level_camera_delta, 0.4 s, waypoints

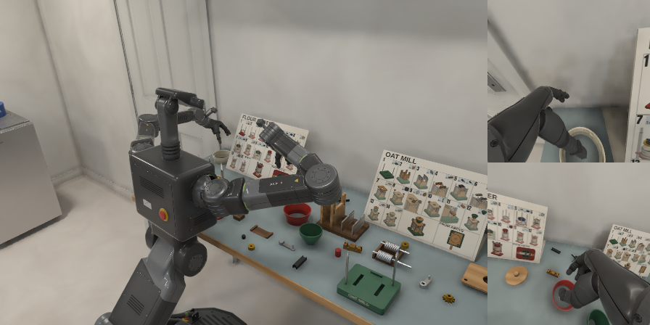R 116 729 1392, -17 94 29, 86 0 50, 18, tips 15 24 124, 15 70 126, 6 43 74, -10 40 66, -21 39 59. L -160 871 2011, 44 88 -16, -34 0 -94, 96, tips 15 12 123, 24 -106 124, 6 -106 125, -10 -40 66, -21 -39 60. Base. Camera 991, -3 46 89, 100 6 0

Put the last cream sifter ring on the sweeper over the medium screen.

R500500500500500500501i500499499m500500500r500500499l500500500 L499511500500500500474t500482501i500519501m500519500r500500500l500500500 B500500500
